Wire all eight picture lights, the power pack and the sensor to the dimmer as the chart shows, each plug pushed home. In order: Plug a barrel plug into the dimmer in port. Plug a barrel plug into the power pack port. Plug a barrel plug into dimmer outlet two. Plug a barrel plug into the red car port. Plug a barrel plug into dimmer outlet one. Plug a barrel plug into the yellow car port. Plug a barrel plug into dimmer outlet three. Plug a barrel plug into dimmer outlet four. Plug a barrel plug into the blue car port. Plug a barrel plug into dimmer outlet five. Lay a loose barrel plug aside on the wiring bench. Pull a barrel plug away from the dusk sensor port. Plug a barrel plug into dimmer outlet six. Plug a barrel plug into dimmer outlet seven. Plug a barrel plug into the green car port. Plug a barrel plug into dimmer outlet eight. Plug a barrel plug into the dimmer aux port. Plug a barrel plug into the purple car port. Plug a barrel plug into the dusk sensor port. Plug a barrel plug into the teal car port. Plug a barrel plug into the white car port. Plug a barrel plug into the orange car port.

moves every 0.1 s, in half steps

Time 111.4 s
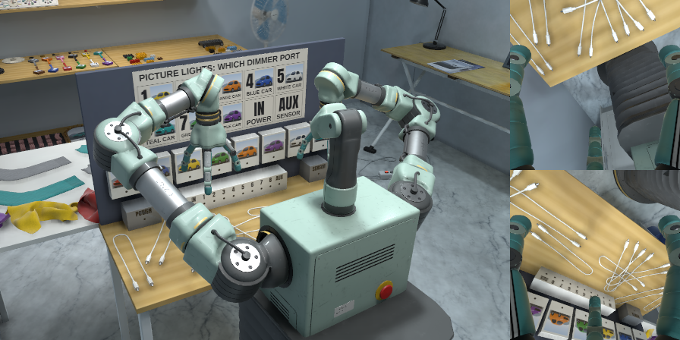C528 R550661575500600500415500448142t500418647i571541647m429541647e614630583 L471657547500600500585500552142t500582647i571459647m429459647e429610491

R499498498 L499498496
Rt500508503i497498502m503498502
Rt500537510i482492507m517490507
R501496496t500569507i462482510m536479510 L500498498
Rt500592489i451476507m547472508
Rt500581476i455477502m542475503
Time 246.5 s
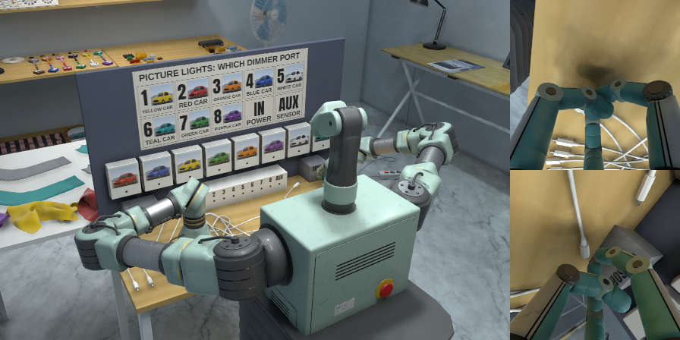C528 R562720656468575558464434566017t500527599i507504647m487506648e630647579 L460726536500600500402500518000t500507628i494507614m498495627e414669483

Lt500485490i495499505m516513484
Lt500499504i510491518m498502505
Rt500499500 Lt500501502i510491516m497502503
Rt500499501 Lt500493495i502496507m507507494
L499496498t500495494i505494508m504506494
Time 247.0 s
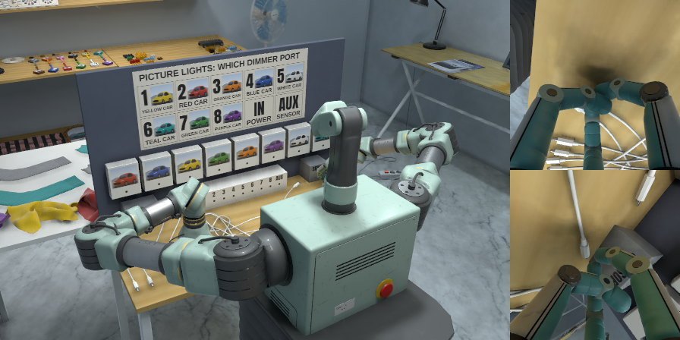C528 R562719656468575558464434566017t500527599i507504647m487506648e630647579 L460726536500600500402500518000t500507633i493506620m498495631e414668483

Rt500499500 L499494498t500507498i517488512m493499499
Rt500500499 L499488498t500519500i527482513m480492501
L499482496t500521500i531480513m477490502
L499476496t500516499i525484508m482493501
L499470498t500508500
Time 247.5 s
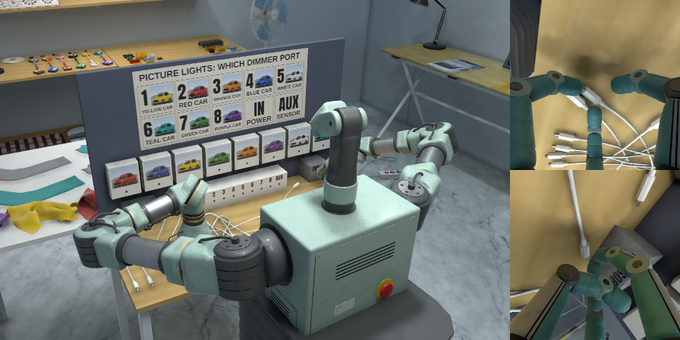C528 R562720656468575558464434566017t500527598i507504647m487506648e630647579 L459723536500600500402500518039t500529633i522487632m476486633e413667483

Rt500501501 L500470498t500503500
L500474498
Rt500499500 L500478498
Rt500499501 L499484498
Rt500499500 L499488498
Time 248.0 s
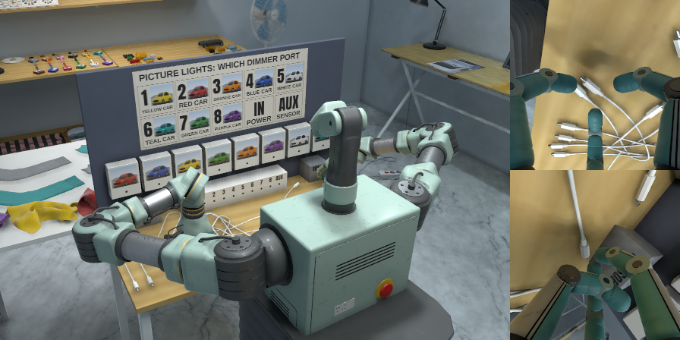C528 R562720656468575558464434566017t500527599i507504647m487506648e630647579 L459718536500600500402500518044t500530633i526485633m474485633e413664483

Rt500500499
hold
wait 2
Lt500502502i503498502m498498502
Rt500501501 Lt500514510i513492510m487492510
Lt500528514i529483515m471483515
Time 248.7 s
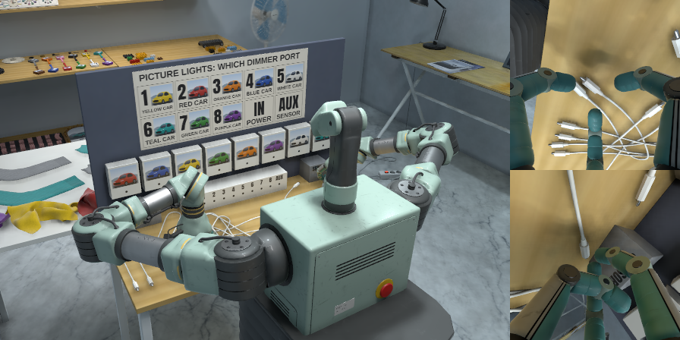C528 R562720656468575558464434566017t500527598i507504647m487506648e630647579 L459718536500600500402500518052t500534636i529483636m471483636e413663483

Rt500500499 Lt500540512i539478512m461478512
Rt500499500 Lt500538504i529483505m471483505
Li520489499m481489499
Rt500499500 Lt500512498
Rt500500499
